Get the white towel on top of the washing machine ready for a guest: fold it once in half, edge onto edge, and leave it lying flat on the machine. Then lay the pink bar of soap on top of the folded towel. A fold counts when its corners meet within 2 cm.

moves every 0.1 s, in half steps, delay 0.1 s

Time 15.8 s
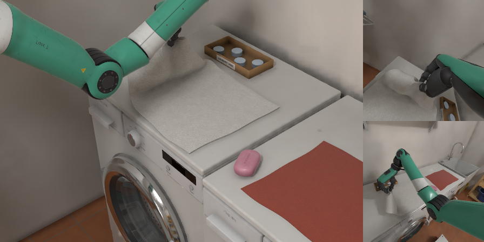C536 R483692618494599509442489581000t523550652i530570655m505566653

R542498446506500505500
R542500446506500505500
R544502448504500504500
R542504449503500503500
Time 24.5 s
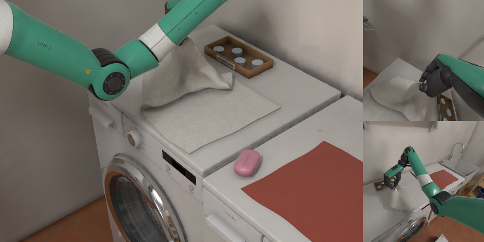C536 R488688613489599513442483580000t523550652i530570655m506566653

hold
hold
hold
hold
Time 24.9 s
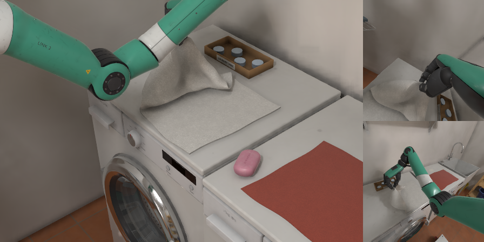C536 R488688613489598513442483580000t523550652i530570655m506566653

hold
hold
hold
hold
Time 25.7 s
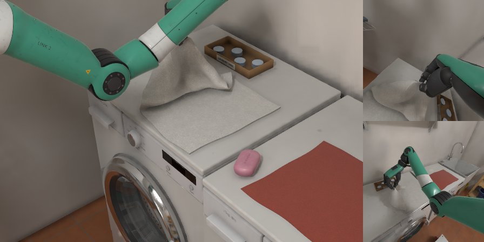C536 R488688613489598513442483580000t523550652i530570655m506566653

hold
hold
hold
R504502493
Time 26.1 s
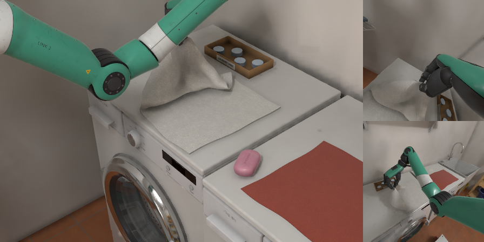C536 R488688613489598513442483580000t523550652i530570655m506566653

R511504485
R520506475501500501500
R529508467
R533514459501500501500
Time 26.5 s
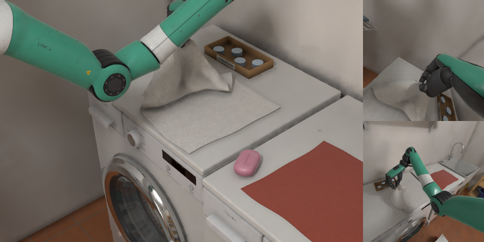C536 R491689610489598514442482580000t523550652i530570655m506566653

R533520459504500501500
R534524458503500503500
R533524456503500503500
R531528458504500504500
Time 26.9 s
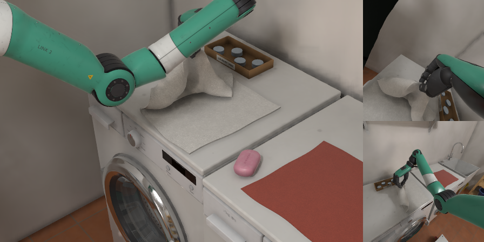C536 R498693600487598516443479579000t523550652i530570655m506566653

R530532457504500504500
R530536459504500501500
R529540464504500501500
R527542468504500504500
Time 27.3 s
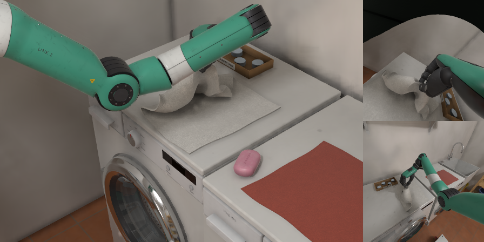C536 R505700591484597520443475578000t523550652i530570655m506566654

R526544469506500505500
R525546471507500504500
R522548474507500504500t502526489
R518546478504500504500
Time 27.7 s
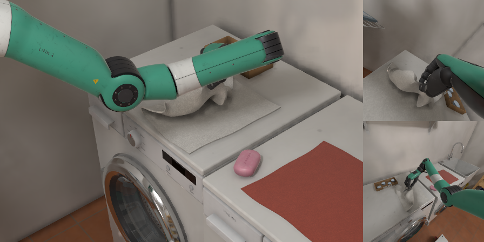C536 R510710584480595525444468577000t523550652i530571655m506566654

R514540483504500504500
R509532487504500501500
R505522491503500500500
R501512496
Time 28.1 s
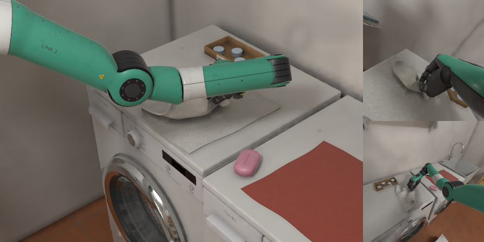C536 R513719581477593529445463575000t523550652i530571655m505566654

hold
hold
hold
hold
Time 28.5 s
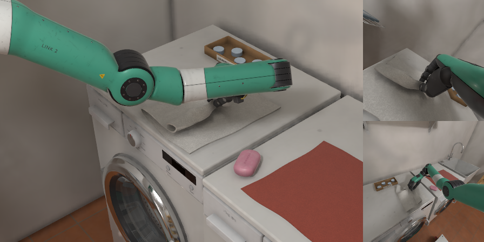C536 R514721580477593530445463575000t523550652i530571655m505566654

hold
hold
hold
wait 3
R503504497494500497500t502525489
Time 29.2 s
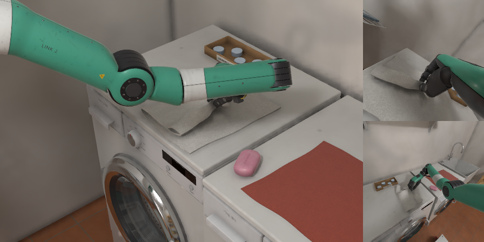C536 R513721580477593529445463575000t523550652i530571655m505566654

R507508493490500493500t501516494i499485494m501497498
R509510487488500492500t499499499i499499498m500507500
R509508484487500491500t498495501i500500499m500505501
R511506483485500489500t498488501i500506499m500511501
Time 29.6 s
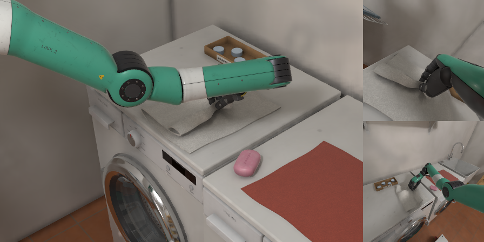C536 R515722578481595524444470577000t523550652i530571655m506567653

R514504483485500489500t499482501i500513500m500516501
R516502480485500489500t500482500i500517500m500521500
R519500477485500489500t500489500i500511500m500513500
R522498471485500489500t500496500m500503500
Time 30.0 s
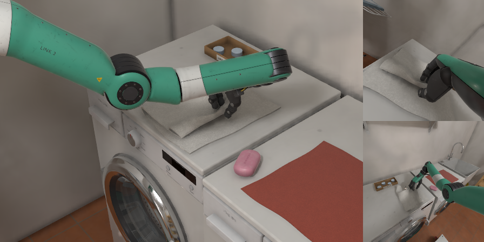C536 R518723573489599513442483580033t521532653i530584654m506586654

R524494468487500491500
R523486470491500492500
R523478472493500493500
R516470477491500495500
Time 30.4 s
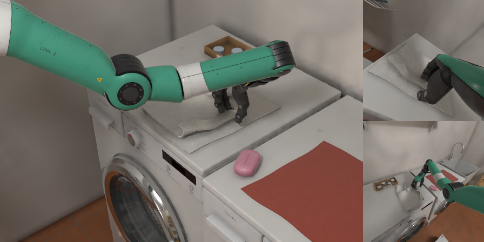C536 R524722566497600504442494581041t521527653i530588654m506589654

R509462484493500496500
R504458493
R501462499499500499500
R500476500
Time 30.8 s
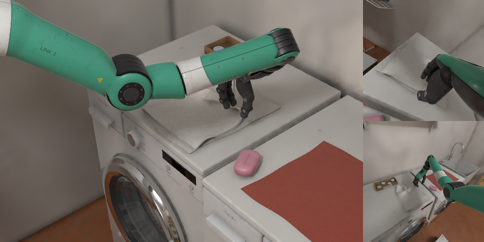C536 R526714562500600500442500581041t521527653i530588654m506589654

hold
hold
hold
hold
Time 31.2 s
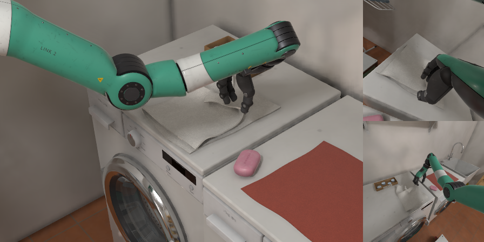C536 R526711562500600500441500581041t521527653i530588654m506589654

R497496503500506500500
R496492507500514500500t500499500i500501500m500501500
R493488510500524500500
R492488512500534500500t500498500i500502500m500502500
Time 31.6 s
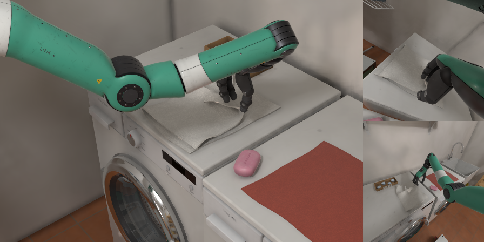C536 R526710563500600500446500584041t521527653i530589654m506589654

R491488513500536500500
R489488512500536500500t500498500i500502500
R491490513500536500500m500501500
R489490515501538501500t500498500m500502500
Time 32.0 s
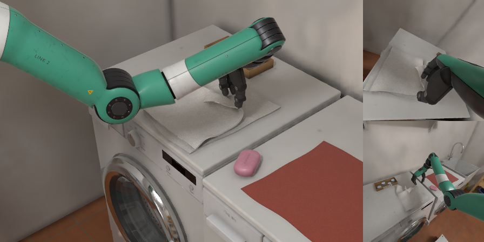C536 R524707566500600499470501595045t521525653i530591654m506591654

R491490513501536501500i500501500
R492490512501536499500i500502500
R492492512501536499500t501499500m500501500
R489494512500536500500t501499500
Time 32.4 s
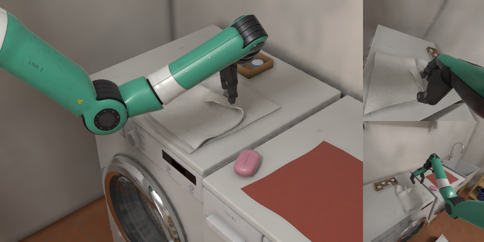C536 R522705569500600500499500600048t521524653i530592654m506593654

R491496513500536500500
R491496513500536500500t500499500m500501500
R491498513500536500500
R489498515500536500500t500499500i500501500
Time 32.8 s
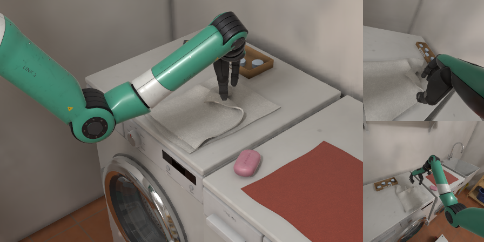C536 R520704571499600500527500596050t522523653i530593654m506593654

R489496515499536499500
R491496513500536497500t500499500
R489496512501536499500
R488498510500536500500t500499500m500501500
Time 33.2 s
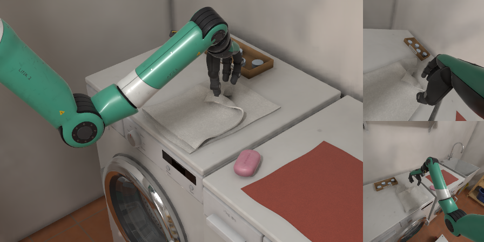C536 R518703574500600500553500585051t521522653i530594654m506594654

R489496512500536500500
R489498512500536500500t500499500i500501500
R492496512499536499500
R490498510499536499500t500499500m500501500
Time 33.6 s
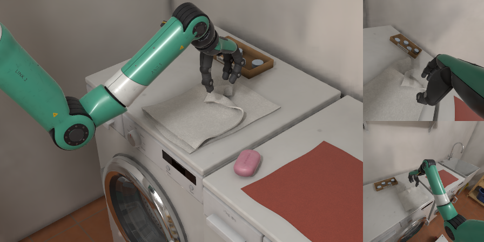C536 R515702577499600501575500566053t521522653i530594654m506595654

R490500510500536500500
R492500512500536500500t500499500i500501500
R493498510499536499500
R493498510499534499500
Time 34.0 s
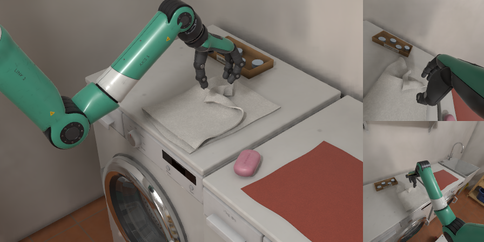C536 R513702579499600501591500542054t521521653i530595654m506596654

R495498509500526500500
R495498506500518500500
hold
hold
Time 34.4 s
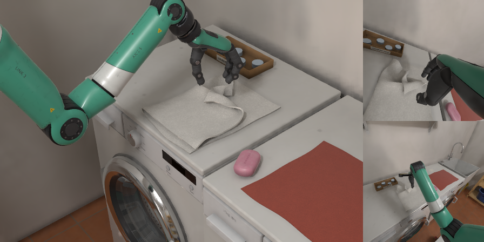C536 R512702581500600501597500522055t521520653i530596654m506596654

hold
R497500500501500496500
R496500499503498491500
R491504497504494484500i500499500m500499500
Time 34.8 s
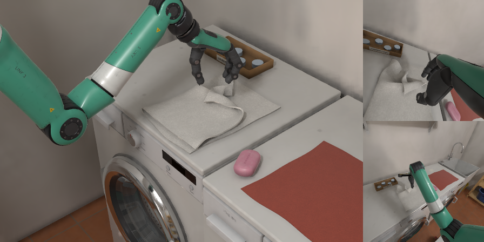C536 R512702581501600501598499522055t521520653i530596654m506596654

R489508498505492480500t500501500i500498500
R487508499506492479500t500504500
R489512500506492479500t500502500m500498500
R490514502508492477500t500503500i500499500
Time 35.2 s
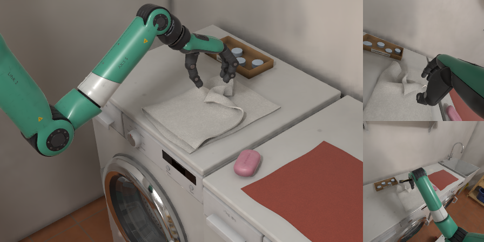C536 R510703581515599505595485526053t521522653i530594654m506595654

R490516502508492477500t500507500i499495500m500497500
R492516500508492477500t500501500i500499500m500499500
R493518502509492478500t500505500i500497500m500498500
R493520502509492478500t500497500i500501500m500499500
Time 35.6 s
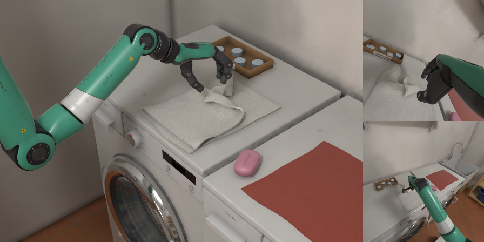C536 R509706581531594512589467531045t521527653i530591654m506592654

R494524500506492479500t500499500m501500500
R496526499508490477500t500497500i500501500m500500501
R499528499509490478500t500499500i500501500m500501500
R499534499511492480500i500499500m500499500
